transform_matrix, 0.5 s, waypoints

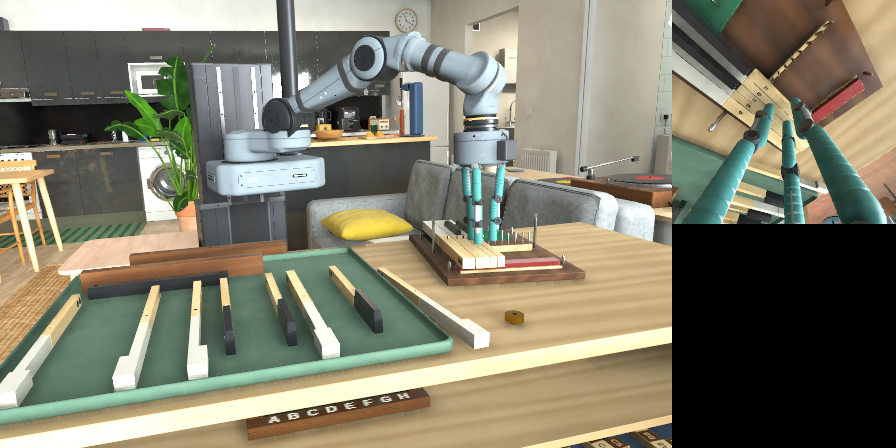R 654 293 66, 5 -1 -100, 37 93 1, 31. Base. Camera 1402 -346 303, -89 40 -21, 41 91 -4
matrix: -0.928 0.368 0.052 0.654 0.368 0.930 -0.014 0.293 -0.053 0.007 -0.999 0.066; gripper: 0.031
base: 0.000 0.000 0.000

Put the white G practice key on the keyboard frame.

matrix: -0.599 0.801 0.001 0.640 0.801 0.599 0.000 0.159 -0.001 0.001 -1.000 0.094
